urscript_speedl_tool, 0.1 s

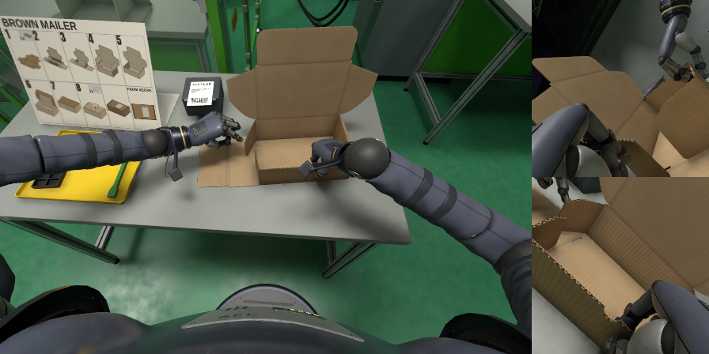R 137 529 347, 0 100 1, -23 -1 97, 0, tips 16 39 124, 20 51 126, 7 49 124, -12 47 121, -27 49 109. L -77 514 447, 64 69 33, -67 72 -19, 0, tips 21 -44 81, 17 -48 125, 6 -44 74, -10 -40 66, -22 -38 59. Camera 1382, 0 85 53, 100 0 0

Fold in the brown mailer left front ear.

speedl(in_tool([0.000, 0.000, 0.000, 0.00, 0.00, 0.00]), a=5) # right
rq_move(255) # right
set_thumb([0.000, 0.000, 0.000]) # right
set_index([0.000, 0.000, 0.000]) # right
set_middle([0.000, 0.000, 0.000]) # right
set_ring([0.000, 0.000, 0.000]) # right
set_little([0.000, 0.000, 0.000]) # right
speedl(in_tool([0.025, -0.047, 0.045, 0.05, -0.18, 0.07]), a=5) # left
rq_move(255) # left
set_thumb([0.000, 0.000, 0.000]) # left
set_index([0.000, 0.000, 0.000]) # left
set_middle([0.000, 0.000, 0.000]) # left
set_ring([0.000, 0.000, 0.000]) # left
set_little([0.000, 0.000, 0.000]) # left
